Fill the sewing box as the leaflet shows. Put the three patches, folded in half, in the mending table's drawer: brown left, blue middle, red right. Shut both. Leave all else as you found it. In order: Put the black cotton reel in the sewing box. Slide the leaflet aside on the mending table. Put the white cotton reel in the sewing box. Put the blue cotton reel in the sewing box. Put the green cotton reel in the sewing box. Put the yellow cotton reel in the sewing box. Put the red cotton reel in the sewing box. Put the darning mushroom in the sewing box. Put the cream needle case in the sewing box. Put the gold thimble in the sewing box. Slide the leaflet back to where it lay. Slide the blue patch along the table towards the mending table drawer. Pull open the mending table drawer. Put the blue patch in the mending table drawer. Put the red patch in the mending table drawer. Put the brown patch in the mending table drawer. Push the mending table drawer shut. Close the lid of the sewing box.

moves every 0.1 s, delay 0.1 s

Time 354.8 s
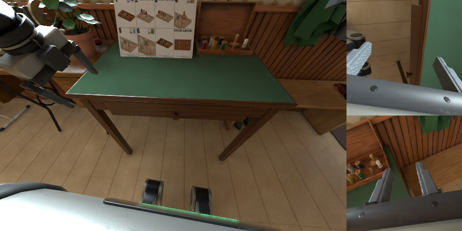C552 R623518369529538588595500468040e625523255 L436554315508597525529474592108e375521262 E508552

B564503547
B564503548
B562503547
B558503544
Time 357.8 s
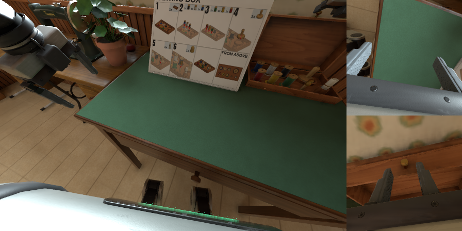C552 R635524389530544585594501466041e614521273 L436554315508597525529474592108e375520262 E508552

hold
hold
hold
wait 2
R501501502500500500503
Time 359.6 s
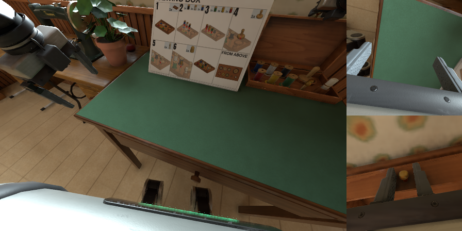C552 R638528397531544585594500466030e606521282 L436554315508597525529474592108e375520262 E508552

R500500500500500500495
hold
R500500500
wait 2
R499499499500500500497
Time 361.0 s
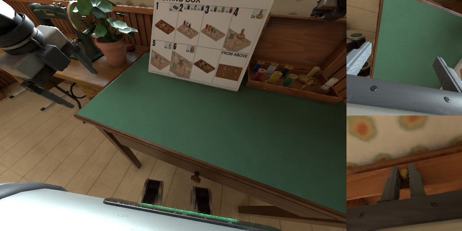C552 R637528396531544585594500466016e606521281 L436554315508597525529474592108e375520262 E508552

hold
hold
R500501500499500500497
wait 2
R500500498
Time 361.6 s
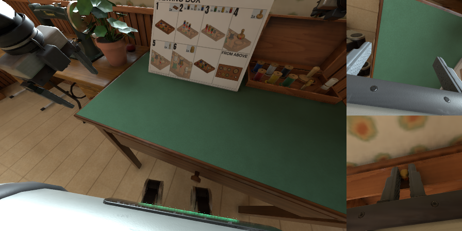C552 R637528396531544584594500466016e606521281 L436554315508597525529474592108e375520262 E508552

R499500497
R498499494
R497499492
R496499489
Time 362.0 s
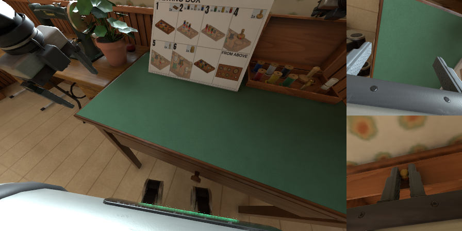C552 R637527394531544584594500466016e609522278 L436554315508597525529474592108e375520262 E508552

R495499486
R494500484
R494500483
R494500482
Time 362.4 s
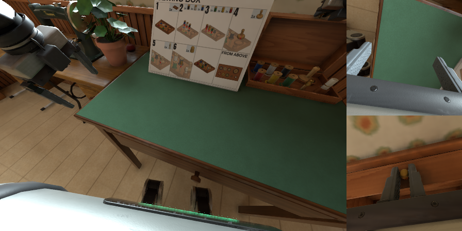C552 R635526389531544584594500466016e614522273 L436554315508597525529474592108e375520262 E508552

R494500483
R494501483
R494502483
R494503483e509499484
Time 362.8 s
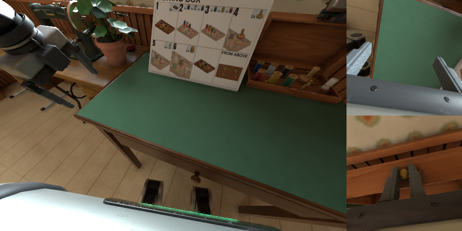C552 R632527381531544584594500466016e619524266 L436554315508597525529474592108e375520262 E508552

R494503483
R494504484
R494505485
R495505484
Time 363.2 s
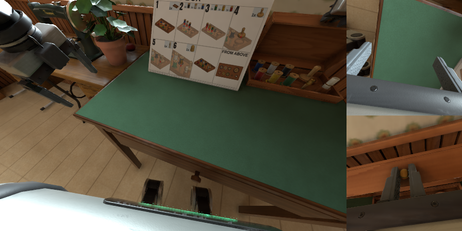C552 R629527374531544584594500466016e623523259 L436553315508597525529474592108e375520262 E508552

R495505483
R495506483
R496507484
R496507486
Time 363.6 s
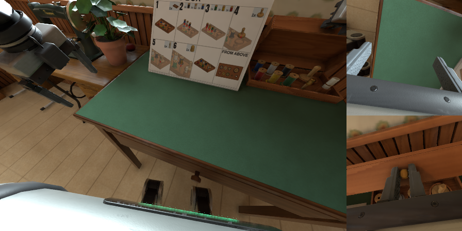C552 R626530367531544584594500466016e626525252 L436553315508597525529474592108e375520262 E508552

R497506487
R498504491
R500502495
R501500497
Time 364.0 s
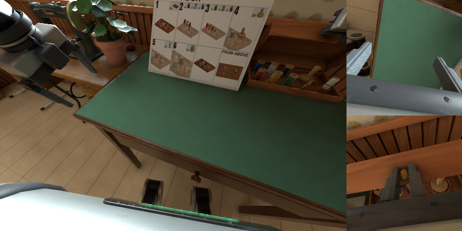C552 R624533361530544584594500466016e628526247 L436553315508597525529474592108e375520262 E508552

hold
hold
R501500498
R500501496
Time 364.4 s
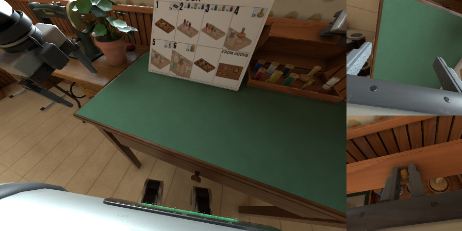C552 R624533361530544584594500466016e628526247 L436553315508597525529474592108e375520262 E508552

R499503493
R498505490
R497507488499500500500
R497508488
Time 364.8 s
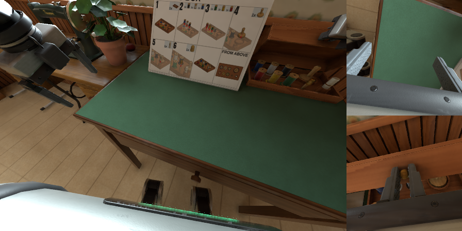C552 R623536358530545584594500466016e628527245 L436553315508597525529474592108e375520262 E508552

R497509488499500500500
R497511487499500501500
R497512487
R497512488499501500500
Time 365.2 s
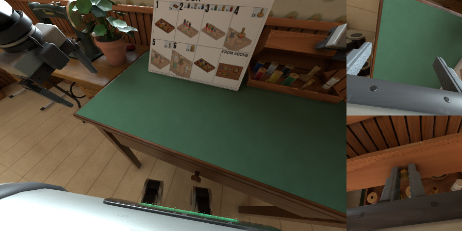C552 R621542352529546584594501467016e630528239 L436553315508597525529474592108e375520262 E508552

R497512489498501500500
R497512489
R497512489499500500500
R497512489
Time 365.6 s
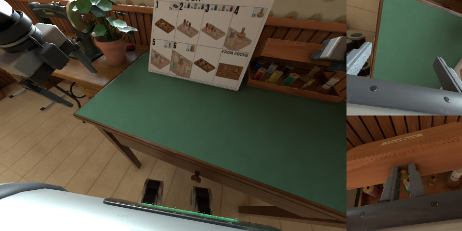C552 R619547348530548583594500466016e630529236 L436553315508597525529474592108e375520262 E508552

R497512490499500500500
R497513490499500501500
R498514491499500501500
R498513492499500500500
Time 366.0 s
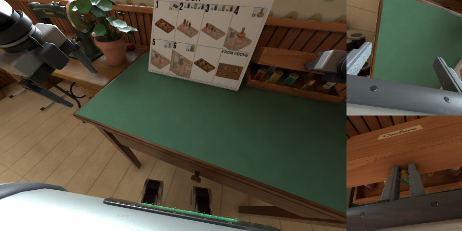C552 R618554344529549582594501466016e630530232 L436553315508597525529474592108e375520262 E508552

R498514492e500498496
R498514493499500500500
R498513494
R498513494498500501500
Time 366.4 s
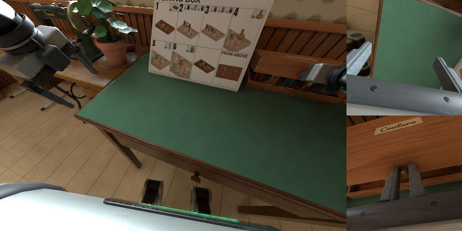C552 R617561342529550581594500466016e631531231 L436554315508597525529474592108e375520262 E508552

R499512495
R499511495
R499510496
R499509497499501500500
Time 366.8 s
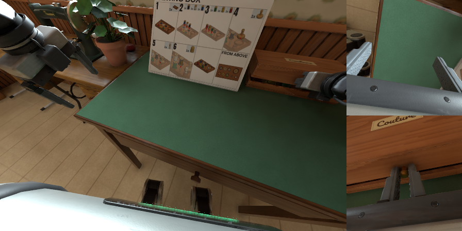C552 R617566340529551581594501466016e631531230 L436554315508597525529474592108e375520262 E508552

R499508497
R499507498499500500500
R499507498
R499506498
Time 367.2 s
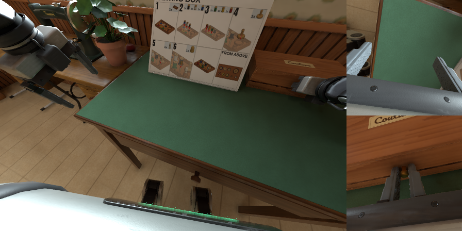C552 R616570340529552580594500466016e631532230 L436554315508597525529474592108e375520262 E508552

R499505498499500500500
R499505498
hold
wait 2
R499504499498500501492
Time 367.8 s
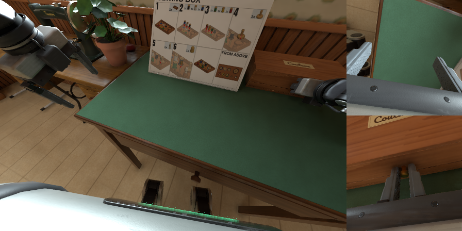C552 R617570340529552580594500466016e631532230 L436554315508597525529474592108e375520262 E508552

R499502499498500501529
hold
hold
hold
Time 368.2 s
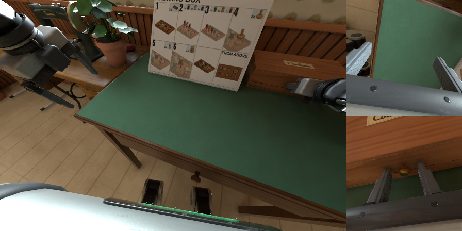C552 R616571339529553580594500466045e631532231 L436554315508597525529474592108e375520262 E508552

R500499500500500500505
R499498498
R498495494500500500512
R496491487
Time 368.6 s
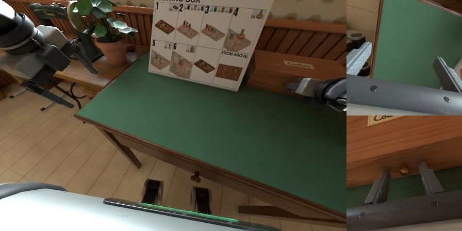C552 R616570338529553580594500466062e631532229 L436554315508597525529474592108e375520262 E508552

R495487480499500500513
R498485476498500500500
R502484474497501501510
R507484472496502502500
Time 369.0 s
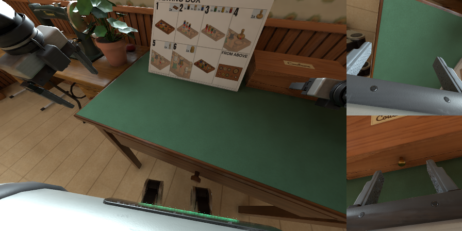C552 R615564329529555578594500465084e631530223 L436554315508597525529474592108e375520262 E508552

R510484472495502503509
R513484472494502503500
R514485471493502502509
R514485470493502502500e494502476
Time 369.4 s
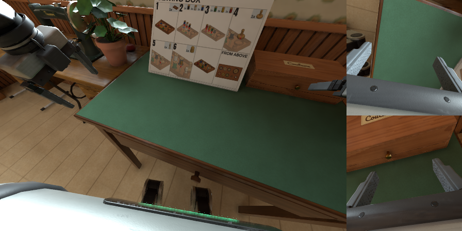C552 R620557317529562573593500462103e629527211 L436554315508597525529474592108e375520262 E508552

R514485471494502503505
R512487475495502503500
R509490480496502502500
R506493488497501501500
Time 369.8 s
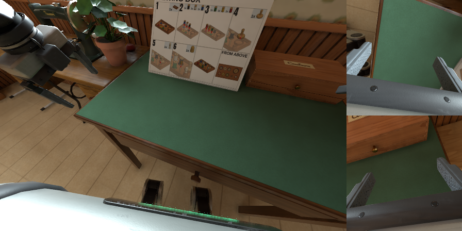C552 R626550304529569566591501459108e626528199 L436554315508597525529474592108e375520262 E508552

R504496493498501500500
R502498497
hold
hold
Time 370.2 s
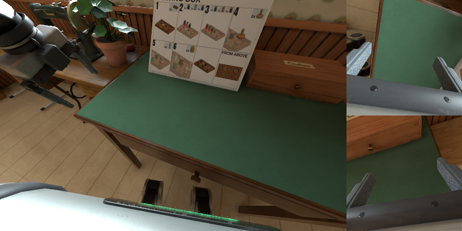C552 R627549302529571565591500459108e625528198 L436554315508597525529474592108e375520262 E508552

hold
hold
hold
hold
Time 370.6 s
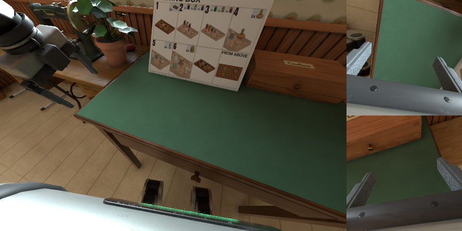C552 R627549302529571565591500459108e625528198 L436554315508597525529474592108e375520262 E508552

hold
hold
hold
hold
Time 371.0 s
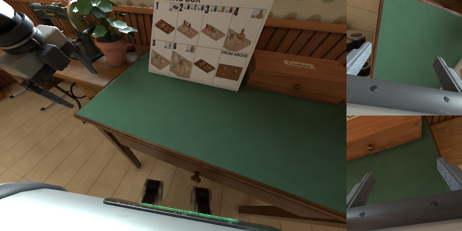C552 R627549302529571564591500459108e625528198 L436554315508597525529474592108e375520262 E508552

done
